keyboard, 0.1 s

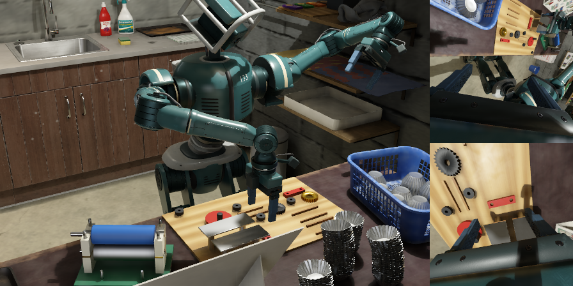R 129 747 1199, -1 100 0, 48 0 -87, 89. L 479 506 1625, -51 79 -35, -72 -61 -32, 110. Base. Camera 851, 0 42 91, 100 0 0

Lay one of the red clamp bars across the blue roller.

R> d2 f5 w1
